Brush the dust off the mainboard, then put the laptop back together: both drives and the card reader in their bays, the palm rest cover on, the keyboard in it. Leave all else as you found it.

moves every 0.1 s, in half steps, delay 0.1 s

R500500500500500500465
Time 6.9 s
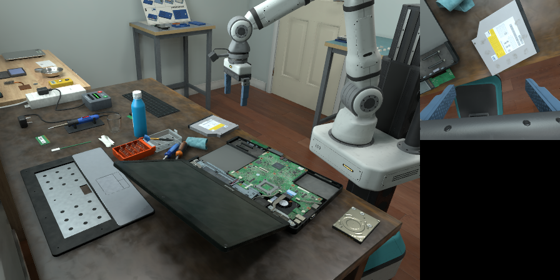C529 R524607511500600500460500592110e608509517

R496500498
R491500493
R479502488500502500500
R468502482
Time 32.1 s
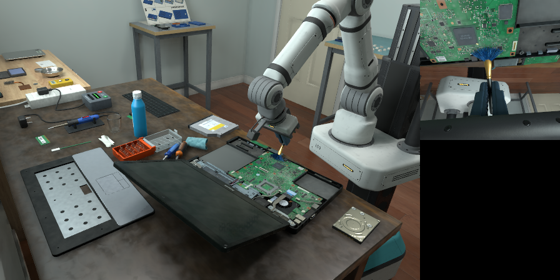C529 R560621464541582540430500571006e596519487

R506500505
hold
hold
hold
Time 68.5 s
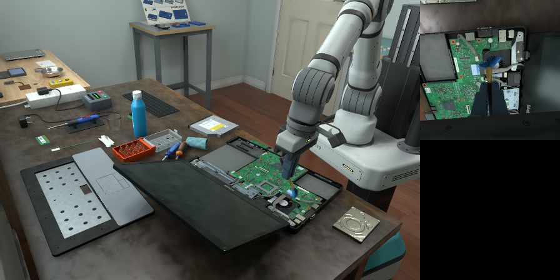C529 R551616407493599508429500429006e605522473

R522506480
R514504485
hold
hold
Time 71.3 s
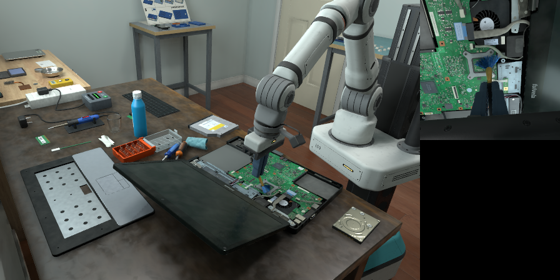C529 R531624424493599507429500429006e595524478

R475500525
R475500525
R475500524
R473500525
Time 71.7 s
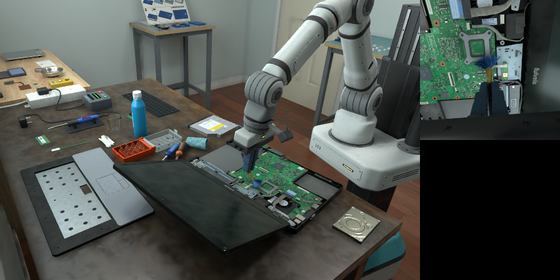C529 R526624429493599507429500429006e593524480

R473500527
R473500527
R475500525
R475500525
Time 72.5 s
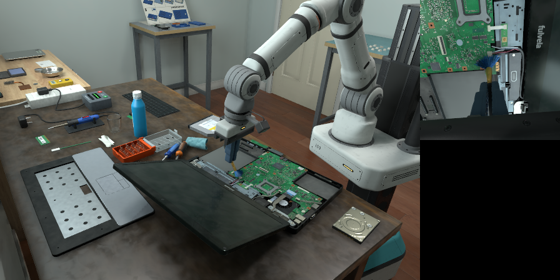C529 R515624441493599507429500429006e588525485

R477498526
R482494520
R486484515
R495474508
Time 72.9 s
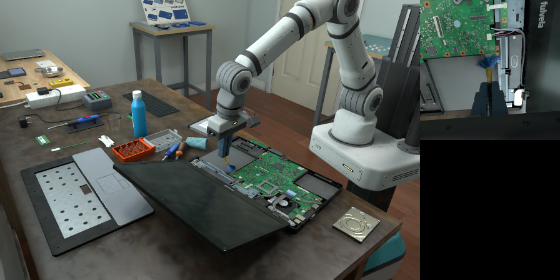C529 R510622445493599507429500429006e586525487

R504468504
R508466501
R510466499
R508476499500502500500
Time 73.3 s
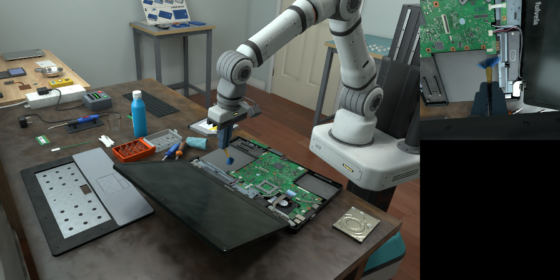C529 R512615446493599507429500429006e589523488

R504486498
R502494498
hold
hold
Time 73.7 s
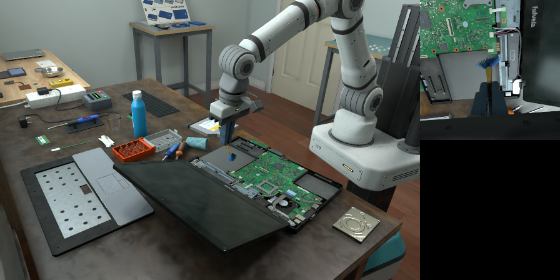C529 R512613445493599507429500430006e590522488

hold
R500498502500504500500
R500498502500508500500
R498496500500514500500
R498496498500520500500
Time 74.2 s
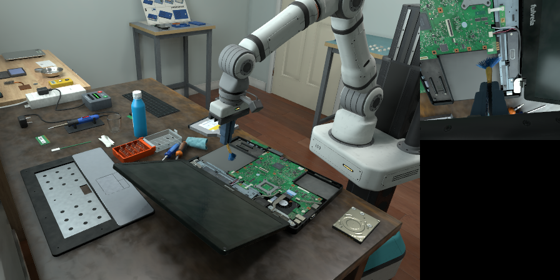C529 R512613446493599508425500434006e590522488

R500494498498526500500
R500492498498530500500
R500492500498532500500
R500492498498532500500
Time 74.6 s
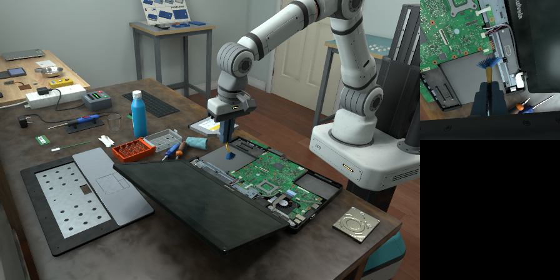C529 R512611445495600508412499452006e589523488

R500492498498532500500
R500492498498532498500
R500492498498532498500
R498492498498534500500
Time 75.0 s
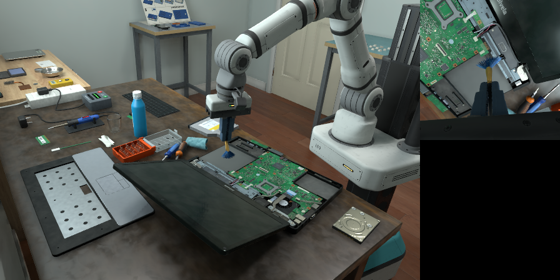C529 R512610445498600507403500475006e588523488

R500492498498534500500
R500492498498532500500
R498492498498532500500
R498494498498530500500
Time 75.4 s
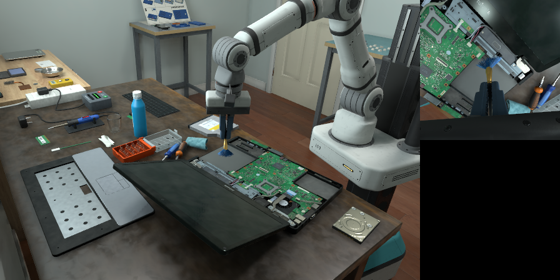C529 R512608444499600506400499500006e588523488

R500494498498528500500
R502494498500524500500
R500494500500516500500
R500498500500510498500
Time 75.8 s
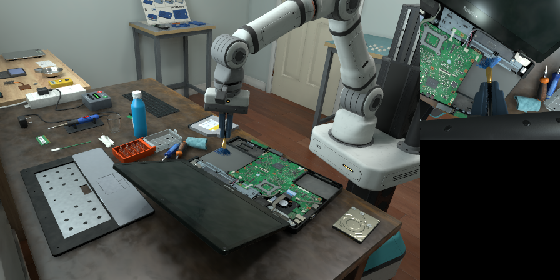C529 R512607444500600506401500517006e588524488

hold
R500500500500502500500
R500498500
hold
hold
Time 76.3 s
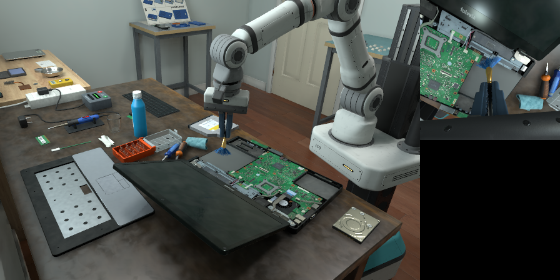C529 R512607444501600506402500520006e587524488

hold
R496500504498502502500
R491500509496506504500
R486502517494512503500
R482504520491516505500
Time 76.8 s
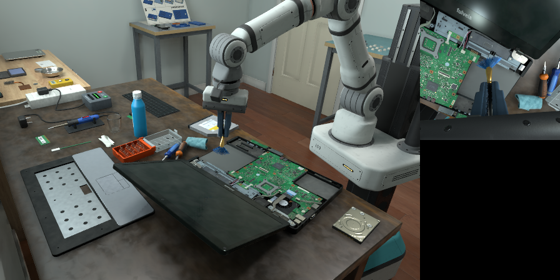C529 R510607446500600503403499524006e587523490

R475504525487520507500
R471502529485524508500
R469502531485526508500
R467502531487526509500
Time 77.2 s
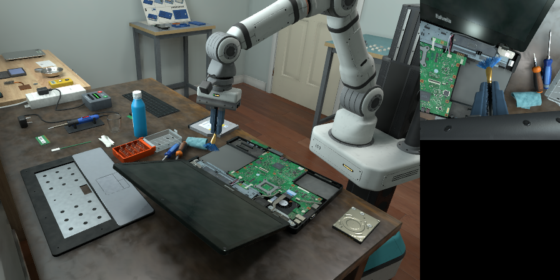C529 R504608452494600493409497541006e587522495

R466502533487526509500
R466500533485526510500
R468500533485526510500
R466500533487526509500
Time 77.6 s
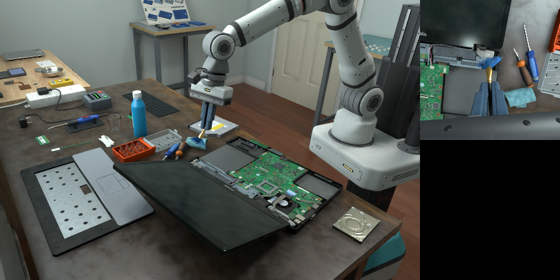C529 R497608459485598485419496558006e588520500

R466500533487524509500
R466502533485524508500
R468502533487526511500
R468506533487524513500
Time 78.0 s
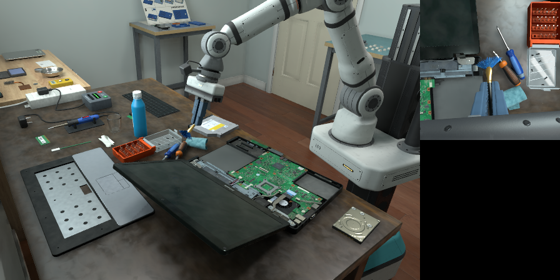C529 R489609466475594479432498573006e587520504

R465508530486524515500
R463512530488522515500
R459516528490522517500
R455518527490522519500
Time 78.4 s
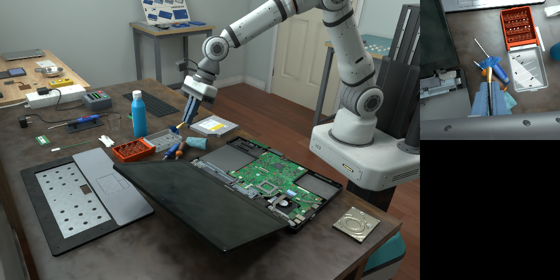C529 R481611472461589476445499584006e586520507

R453516527490522521500
R455518527490522521500
R455516527492520521500
R455516527492520519500
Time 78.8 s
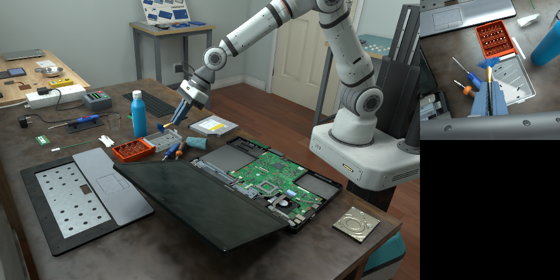C529 R471615478444579477460498591006e583522508

R459518528490520519500
R463518524492518517500
R474518517495514513500
R483516510495508508500
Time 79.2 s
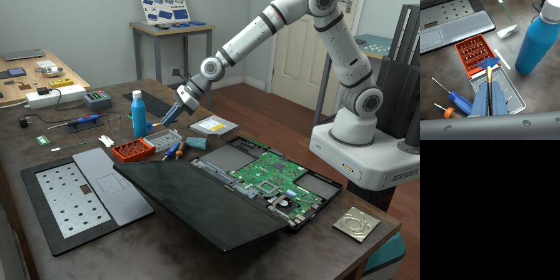C529 R463619483432571481472499596006e578525508

R487514509497506506500
R491518507
R496522504500502504500
R498522502e488510499
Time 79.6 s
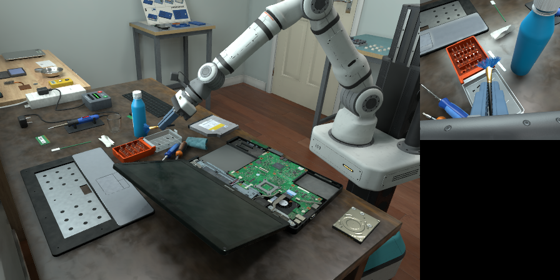C529 R461623485430569482475500597006e576528508

R500520500498500502500
R496524502
R496534502
R498512500
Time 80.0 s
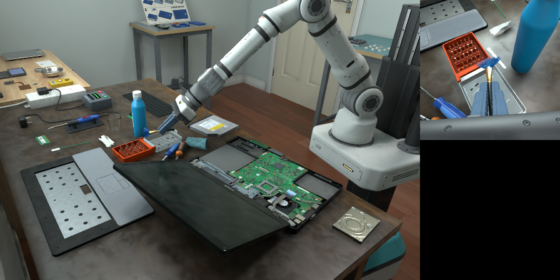C529 R460628485430569482475500597006e573529508

hold
hold
hold
hold
R500500500
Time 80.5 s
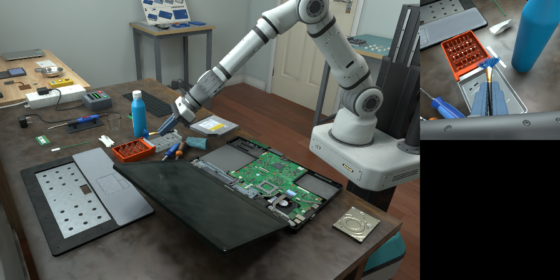C529 R460628485429568482475500597006e573529508

R500502500
R500504500
R500506498
R500508498
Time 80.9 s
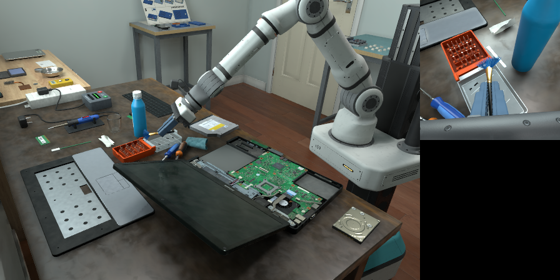C529 R460628484429568482475500597006e573529508

R500510500
R500510500
R500510500
R500510500
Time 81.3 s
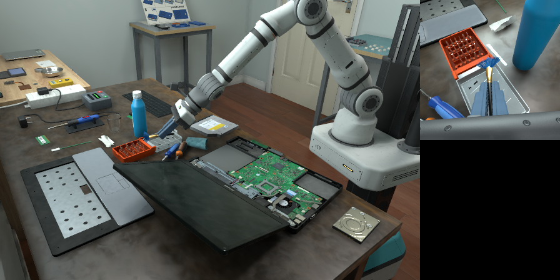C529 R460631484429568482475500597006e571530507

R502508500
R502508498
hold
R500500500500500500500
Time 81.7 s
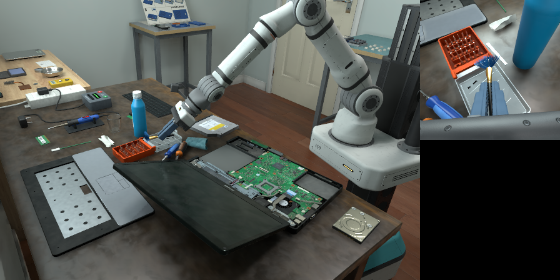C529 R460632484429568482475500597006e571531507

hold
hold
hold
hold
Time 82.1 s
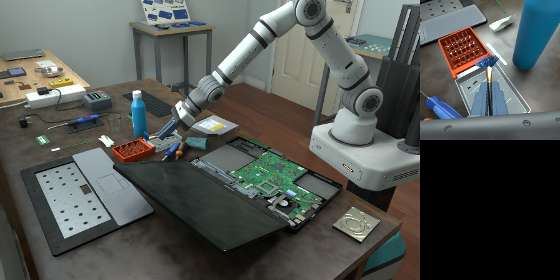C529 R460631484428567481475501597006e571531507

hold
R502502500502500498515
R502502498502500498512
hold
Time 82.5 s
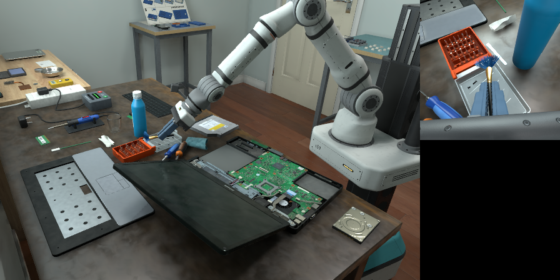C529 R460631484429568482475500597006e571531507

hold
hold
hold
R502494500
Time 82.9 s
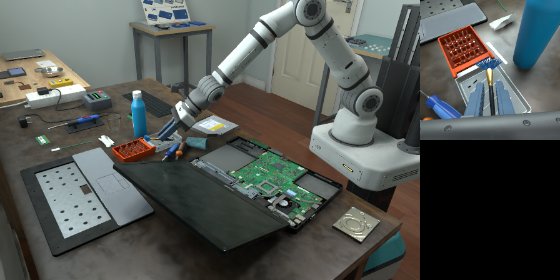C529 R460632484429568482475500597018e571531507

R504488502
R508480503500502500500
R510474501
R510476497500500498500
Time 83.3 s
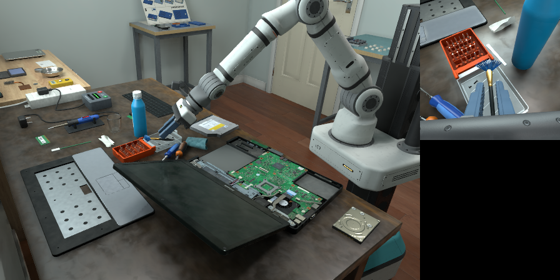C529 R462628484429568483476500597018e574528507

R508482499500498496500
R506486501
R504490502500500496500
R502492500
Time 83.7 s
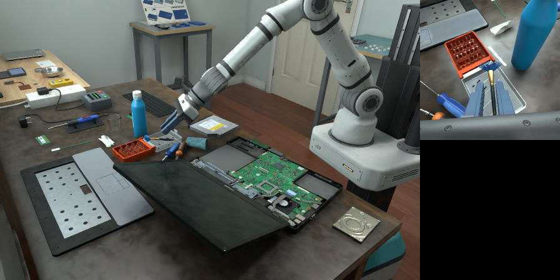C529 R463625485429569483476499597018e576527508

hold
R500498500
hold
hold
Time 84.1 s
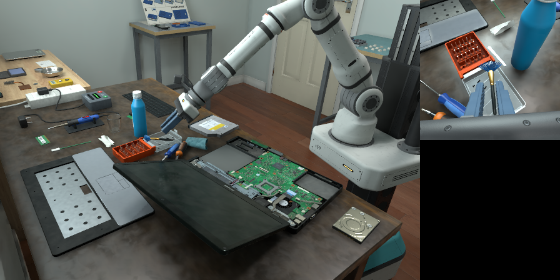C529 R463624484430569483476499597018e576526508

hold
hold
R504494500502494500500
R508490499506490503500
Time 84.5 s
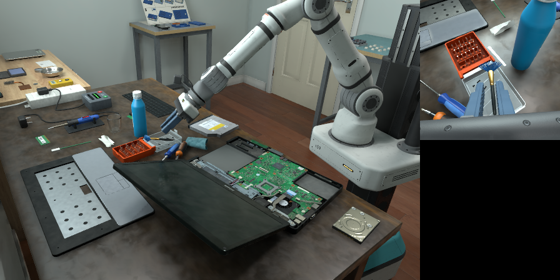C529 R464624484430569482474499597018e577526508

R512486501508486503500
R512486499508484503500
R512484501510482505500
R514482501510480505500
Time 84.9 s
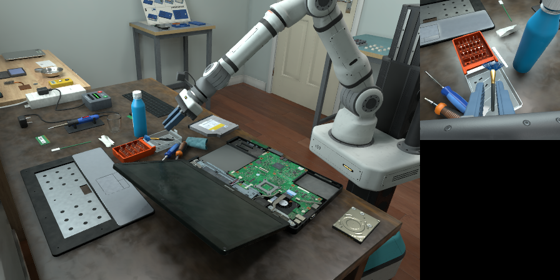C529 R466621484430568478464492593018e580524509

R514478501512480505500
R514478500512478505540
R516478498513476505540
R518478502513474505540
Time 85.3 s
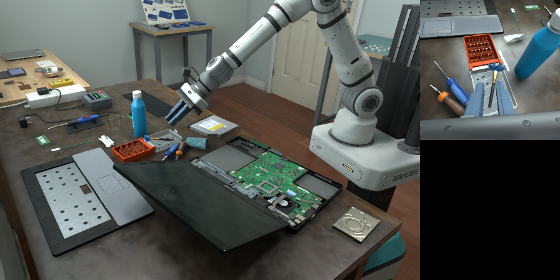C529 R469616484431567473449482584023e583521511

R522482504514474503540
R525488507516474502540
R531494507518472502540
R533496510518472502540
